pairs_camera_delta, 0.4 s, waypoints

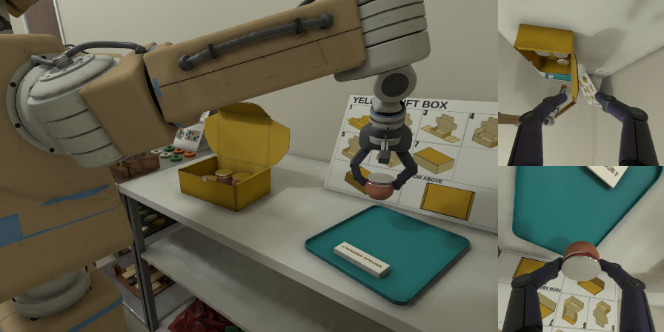R 280 34 645, 18 78 60, -91 -10 41, 48, tips 0 -32 145, 0 32 146. L -189 -187 1037, 76 61 -25, 48 -25 84, 43, tips 0 30 146, 0 -30 147. Base. Camera 1178, -3 -94 -33

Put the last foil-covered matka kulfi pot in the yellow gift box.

R: position x=-130 y=-27 z=+68 rotation rx=+0.3 ry=-5.3 rz=-1.2 grip=-15 thumb thumb_x=+0 thumb_y=+27 thumb_z=-9 index index_x=+0 index_y=-39 index_z=-15 | L: position x=+0 y=+0 z=+0 rotation rx=+0.0 ry=+0.0 rz=-0.1 grip=-1 thumb thumb_x=+0 thumb_y=+0 thumb_z=+0 index index_x=+0 index_y=+0 index_z=+0 | base forward=+0 left=+0 turn_left=+0.0
